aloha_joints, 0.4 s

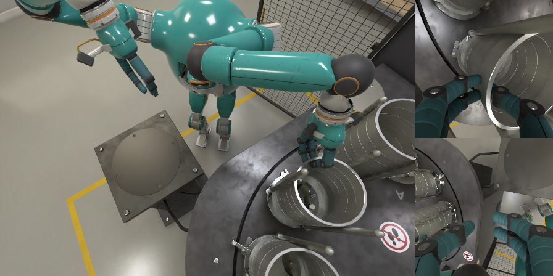R joints 150 59 -76 89 -53 91 16, 422 -26 488, 21 31 -93, -52 -76 -37, 24, tips 0 -21 145, 12 20 147, -12 20 147. L joints 142 -1 93 106 -101 -92 130, 476 398 360, 33 15 -93, 83 43 36, 1, tips 0 9 145, 12 -10 146, -12 -10 146. Torso joints 430. Camera 668 199 853, -37 -15 -92, -23 97 -6
[2.472, -0.026, 1.628, 1.848, -1.769, -1.607, 2.271, 0.01, 0.000, 0.009, 0.145, 0.012, -0.010, 0.146, -0.012, -0.010, 0.146, 2.620, 1.028, -1.334, 1.558, -0.932, 1.587, 0.285, 0.19, 0.000, -0.021, 0.145, 0.012, 0.020, 0.147, -0.012, 0.020, 0.147, 0.430]

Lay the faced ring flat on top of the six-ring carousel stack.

[2.476, -0.023, 1.623, 1.841, -1.775, -1.613, 2.275, 0.08, 0.000, 0.014, 0.146, 0.012, -0.015, 0.146, -0.012, -0.015, 0.146, 2.620, 1.028, -1.334, 1.558, -0.932, 1.587, 0.286, 0.19, 0.000, -0.021, 0.145, 0.012, 0.020, 0.146, -0.012, 0.020, 0.147, 0.430]
